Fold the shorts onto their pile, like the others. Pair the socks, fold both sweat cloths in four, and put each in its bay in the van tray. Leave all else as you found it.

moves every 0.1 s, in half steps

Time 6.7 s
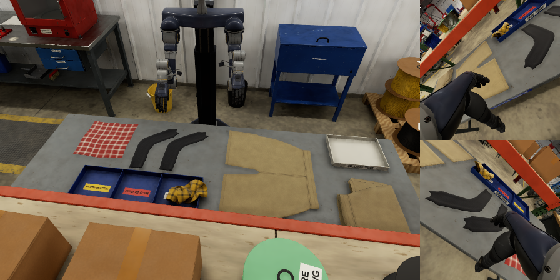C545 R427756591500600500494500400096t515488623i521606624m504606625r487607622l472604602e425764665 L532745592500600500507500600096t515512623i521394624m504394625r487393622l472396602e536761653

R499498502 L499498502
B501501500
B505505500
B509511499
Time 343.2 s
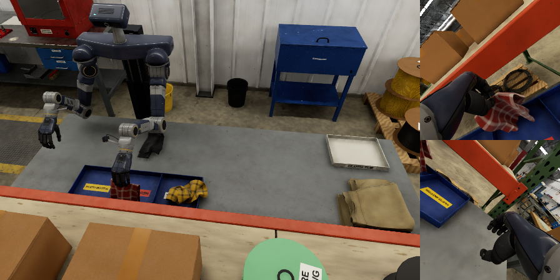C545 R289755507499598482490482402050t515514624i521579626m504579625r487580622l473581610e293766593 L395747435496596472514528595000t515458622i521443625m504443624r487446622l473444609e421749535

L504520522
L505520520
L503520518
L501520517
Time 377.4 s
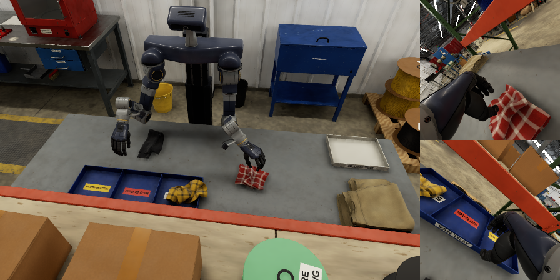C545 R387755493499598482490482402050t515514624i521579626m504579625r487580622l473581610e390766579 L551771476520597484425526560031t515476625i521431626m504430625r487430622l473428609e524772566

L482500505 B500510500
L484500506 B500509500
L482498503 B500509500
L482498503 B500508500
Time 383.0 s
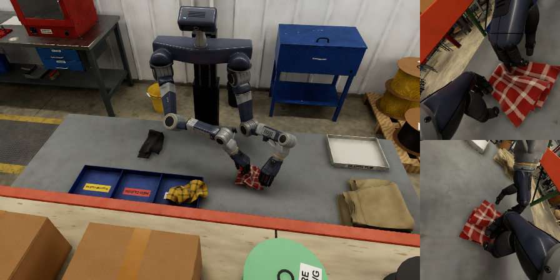C545 R535785484492600503593508463012t515534624i521560625m504560625r487561622l473563609e447739528 L566787468499600500569500572039t515480625i521426626m504426625r487425622l472423610e551764545

R504528499 L497516503
R502514501 L497510503
hold
hold
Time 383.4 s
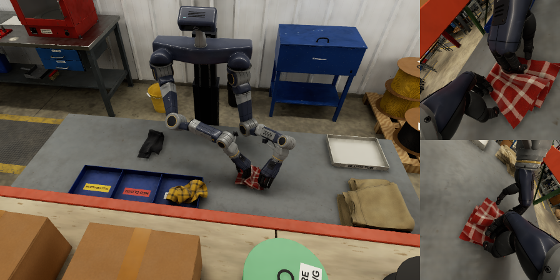C545 R536789483492600503592509463012t515534624i521560625m504560625r487561622l473563609e449739529 L565789468500600500569500572039t515480625i521426626m504426625r487425622l472423610e550765546

L499496502
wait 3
R495498503
hold
hold
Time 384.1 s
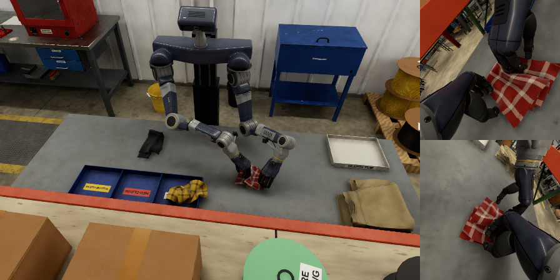C545 R536789483492600503592509463012t515534624i521560625m504560625r487561622l473563609e448739529 L565789468500600500569500572039t515480625i521426626m504426625r487425622l472423610e550765546

R499498502
hold
R499500502 L495500503
R499502504 L490504505
R497504503 L486506506
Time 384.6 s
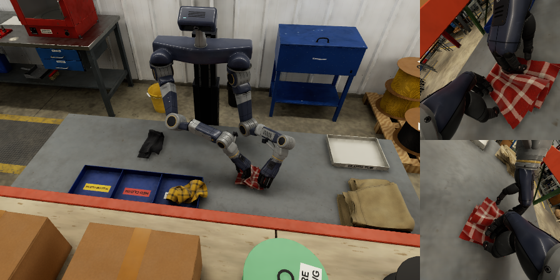C545 R536789483492600503592509463012t515534624i521560625m504560625r487561622l473563609e449739529 L565790469500600500569500572039t515480625i521426626m504426625r487425622l472423610e550765546

R497506503 L486506506
R498506501 L488506505
R498506501 L493506504
R498506501 L497506503
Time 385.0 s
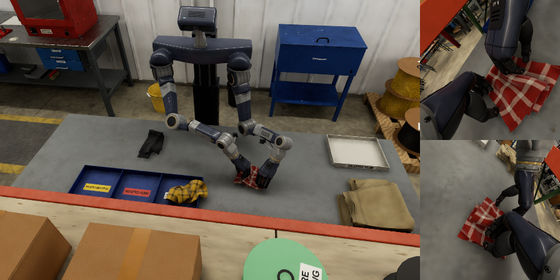C545 R536791483492600503592509463012t515534624i521560625m504560625r487561622l473563609e449740529 L562791469500600500569500572039t515480625i521426626m504426625r487425622l472423610e548766548

R499506502 L499506502i500499500
R497506503
R497506503 Lm500499500
L499504502
R498504501 L499502504
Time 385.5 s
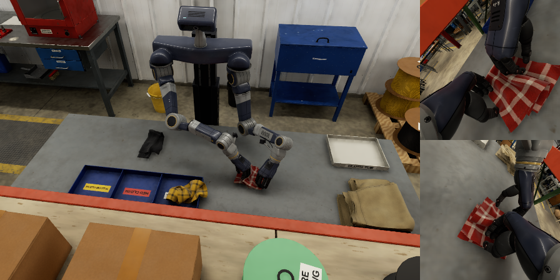C545 R536791483492600503592508463011t515534624i521559625m504560625r487561622l473563609e449740530 L562791469499600500569501572039t515480625i521426625m504426625r487425622l472423610e548766548

R495504503i500502500
Ri500502501
R490502505i500502501 Li501499500
R486502506m500502500
R481504507
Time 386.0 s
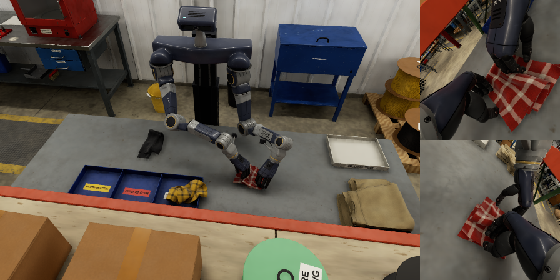C545 R535791484493600503592508463012t515534624i521561626m504561625r487561622l473563609e447741530 L563791469499600500569501572040t515480625i521426625m504426625r487425622l472423610e548766548

R479504508m500501500 Li500499500
R476504510m500499500
R473504513
R469502512
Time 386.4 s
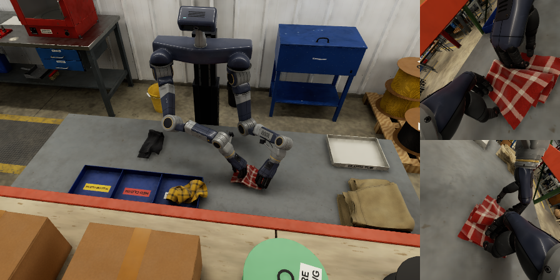C545 R530791485493600503592508463012t515534624i521561626m504561625r487561622l473563609e443743531 L562791469499600500569501572040t515480625i521426625m504426625r487425622l472423610e548766548

R467502513
R465502513 Lm500499501
R465502513 Li500499501
R464502515 L499504502
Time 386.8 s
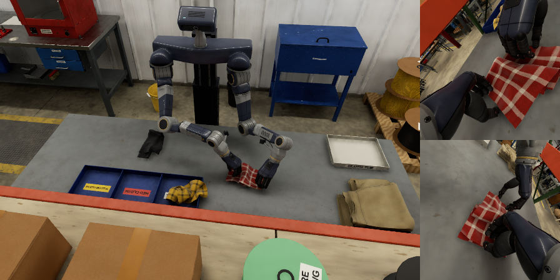C545 R524791487493600503592508463012t515534624i521561626m504560625r487561622l473563609e436747533 L562791469499600500569501572040t515480625i521426625m504426625r487425622l472423610e548766548

R464502515
R465502513 L499502502
R467502513
R469502512i500500499 Li499499500
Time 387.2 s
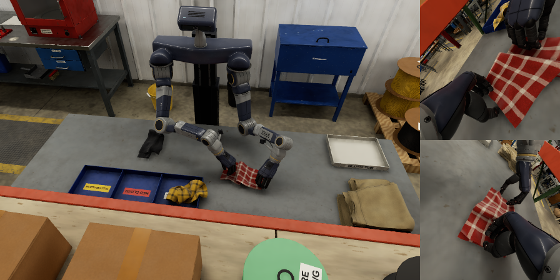C545 R516791490493600503592508463012t515534624i521561626m504560625r487561622l473563609e430751536 L563791469499600500569501572040t515480625i521426626m504426626r487425622l472423610e548766548

R469502512i500499499
R472500511
R476500510i500501500r500498500l500497500 Lm499499500
R481500509t500504499i500499500m500499500r500495500l500495500
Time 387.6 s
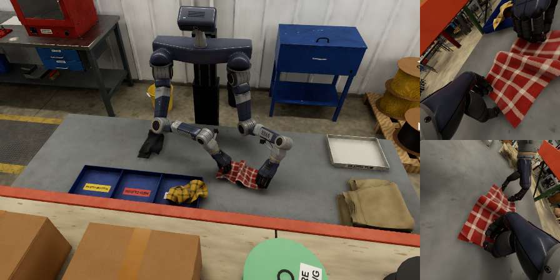C545 R511791492492600503592508463012t515534624i521560625m504560625r487560622l473563610e426754539 L562791469499600500569501572040t515480625i520426626m504426626r487425622l472423610e548766548

R483500508t501508498i500497499m500498499 Li500499500
R486502504t501509497i500496499
R491502504t500506498l500498500 Li501499500
Rt500501500 Lm501500500
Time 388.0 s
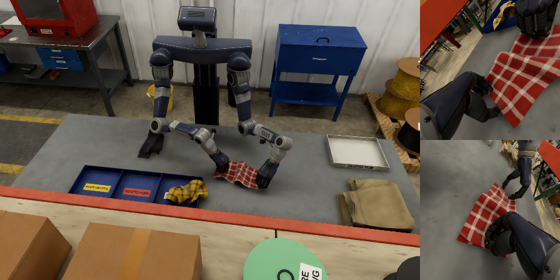C545 R508791493492600503592508463002t516541622i521557624m504558624r487556622l473558609e424755540 L562791469499600500569501572040t515480625i520425626m503425625r487425622l472423610e548766548

Rt499491503i500503501m500502501r500505500l500505500
Ri500504502m500503502
Ri500505502 L497502503
Ri500505502m500503502
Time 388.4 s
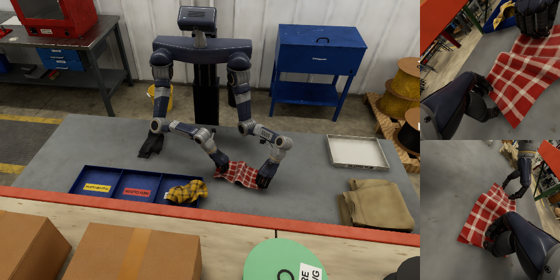C545 R508791493492600503592508463010t515534624i521559625m504559625r487560622l473563610e424755540 L562791469499600500569501572040t515480625i521425625m504425625r487425622l472423610e548766548

Rm500503501 Li500500499
hold
Ri500504501
Li500500501
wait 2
R499494502t500498500i500506501m500504501r500502500l500502500 L499492502501502498500
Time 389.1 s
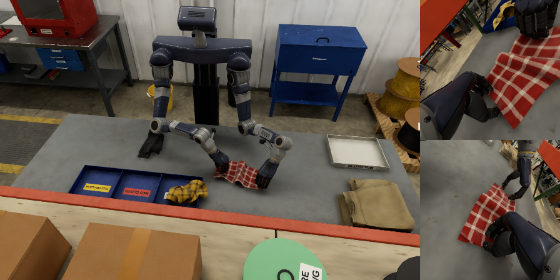C545 R508791493492600503592508463013t515533624i521561626m504561626r487561622l473563610e424755540 L562791469499600500569500572040t515480625i521425626m504425625r487425622l472423610e548766548

R499486502501500498500t500496500i500509501m500506500r500504500l500504500 L499482502
R504476501499500496500t500495500i500508500m500506500r500506500l500505500 L501470502501500498500
R506470502497500495500i500501499m500502499r500504500 L503462503
R510470501497500495500t500494500i500502499m500504500r500506500l500506500 L503458503500498500500
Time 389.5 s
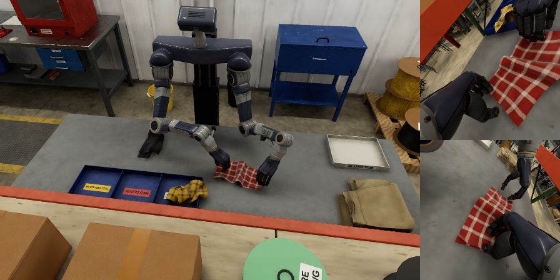C545 R509786493495600502593506463024t515528624i521568626m504567625r487567622l473568610e424754540 L563785469501600500570499572040t515480625i521425626m504425625r487425622l472423610e549765546

R515472498499500496500t500496500i500500499m500502500r500504500l500504500 L506458502498494501500
R523474494499500496500t500492500i500506500m500507500r500507500l500507500 L510460501495488503500
R529476492497500495500t500496500i500503500m500503500r500503500l500503500 L514462502494486505500
R534480491t500493500i500507500m500507500r500506500l500507500 L515462504494484505500
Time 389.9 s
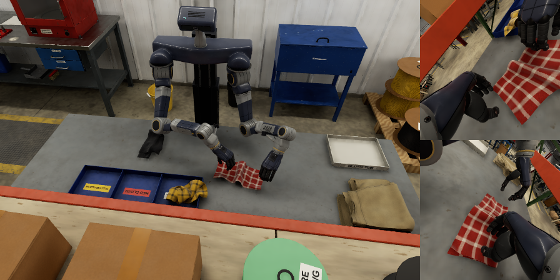C545 R514781491498600501593503463036t515522624i521572625m504573625r487573622l473575610e427752536 L565777469499600497564503577040t515480625i521425626m504425625r487425622l472423610e551764544

R536482492499500498500t500497500i500503500m500503500r500503500l500503500 L517462507494482505500
R536488492499500498500t500495500i500504500m500504500r500504500l500504500 L517464507494482505500
R534494491499500496500 L517464505495482503500
R536498490t500498500r500502500 L517466505495484503500
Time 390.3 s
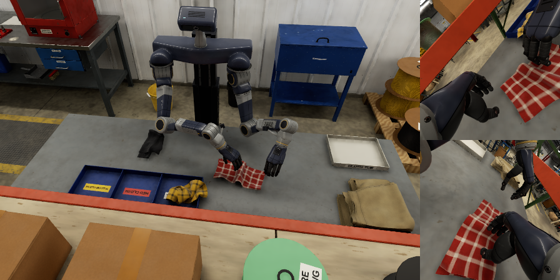C545 R524779488500600501593500463045t515517624i521577625m504577626r487577622l473579610e433748533 L570768470496600492551509586040t515480625i521425626m504425625r487425622l472423610e551764544

R538500490499500498500 L519468506497486503500
R538502490 L522472509498486501500
R536504490 L524472511496484501500
R531506492497500497500 L520470510496486501500
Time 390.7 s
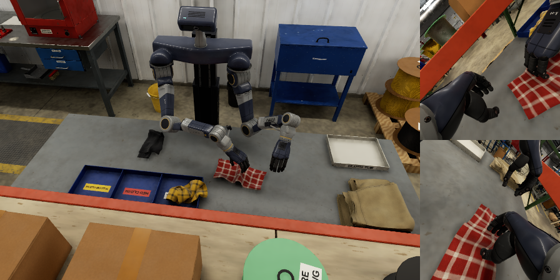C545 R533780485501600500593500463046t515516624i521577625m504577626r487578622l473579610e440744531 L575762471495599489541512591040t515480625i521425626m504425625r487425622l472423610e553763543

R524508495 L516472509496488501500
R516518496 L514476508495490503500
R509524498500502500500 L512478508495492503500
R504524501 L508484507498494501500
